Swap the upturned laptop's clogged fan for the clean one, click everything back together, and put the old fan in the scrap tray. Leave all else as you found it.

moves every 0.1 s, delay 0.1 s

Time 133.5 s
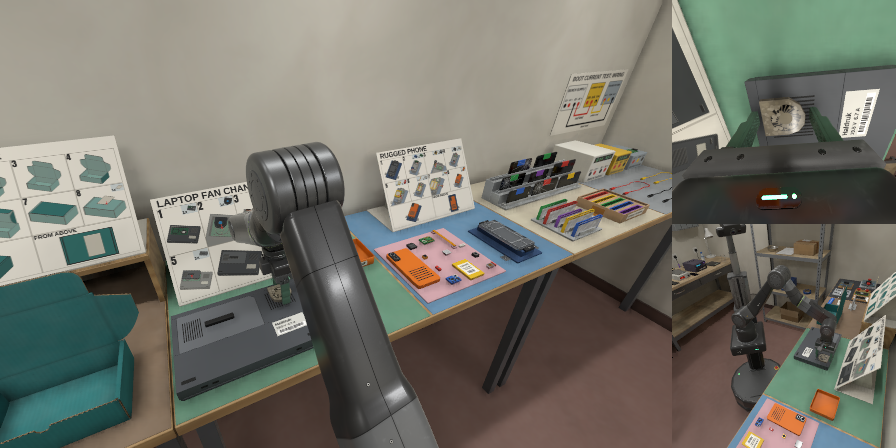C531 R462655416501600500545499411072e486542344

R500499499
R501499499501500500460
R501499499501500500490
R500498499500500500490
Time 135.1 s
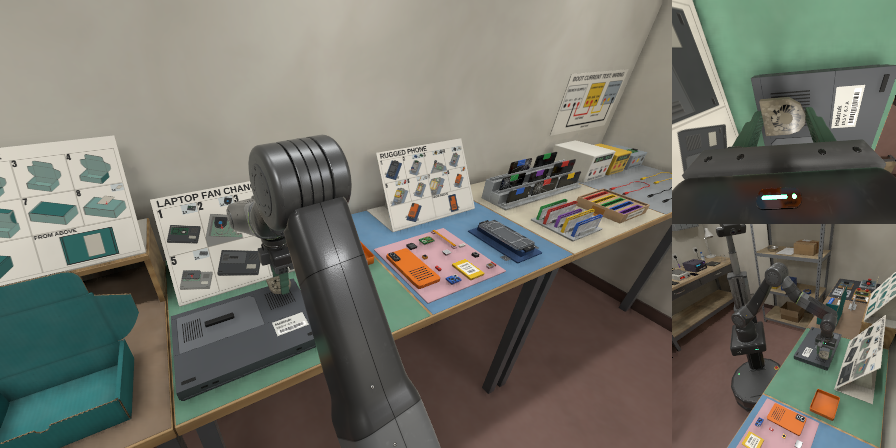C531 R462647416500600500545500411061e488539342

R529500528500501500500
R533500532
R535500534500501500500
R535499535
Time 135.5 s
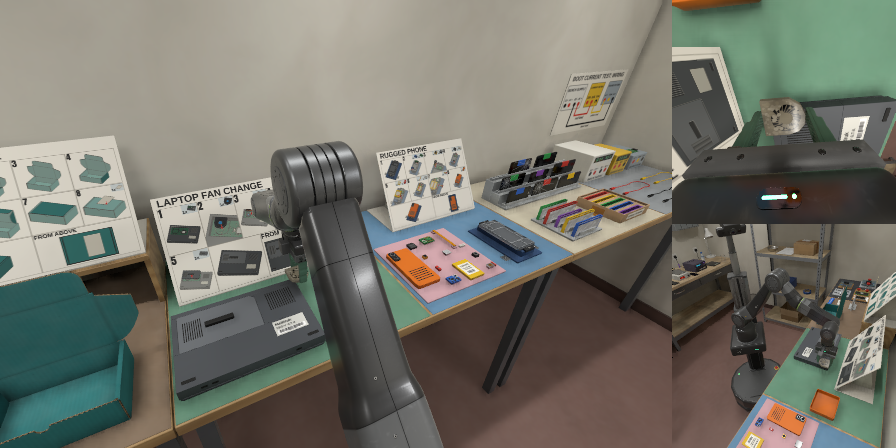C531 R475647429500600500544500410061e492543349

R535500535501501500500
R536500535
R536499535501501500500
R536499535
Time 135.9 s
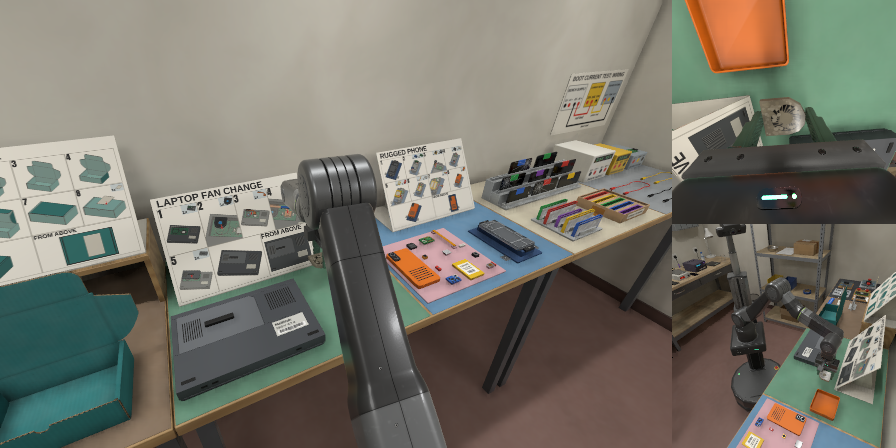C531 R490648445500600500543500410061e499551359

R536499535500501500500
R535499533
R532502529501501499500
R526505524501501499500
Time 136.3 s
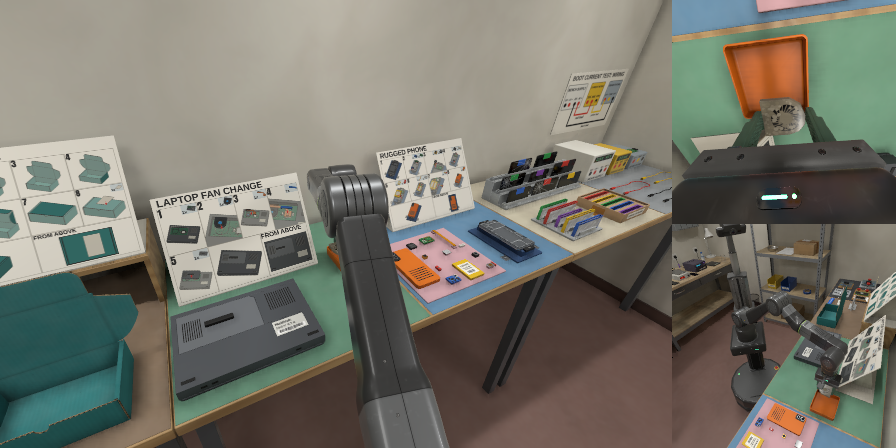C531 R505648460500600499542500409061e506562369

R516510516
R509514508
R503509503
R501502500
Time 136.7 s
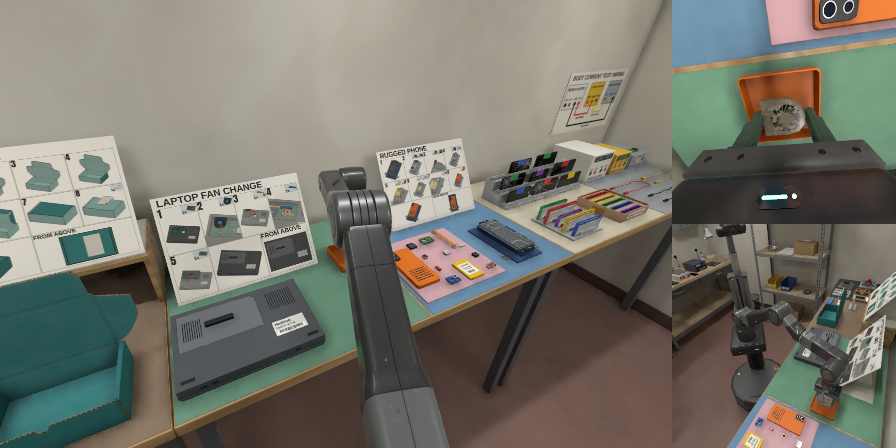C531 R512653466501600500541500409061e509572376

hold
R500499498
R500501498
R499507498500499500500
R499514499500497500500
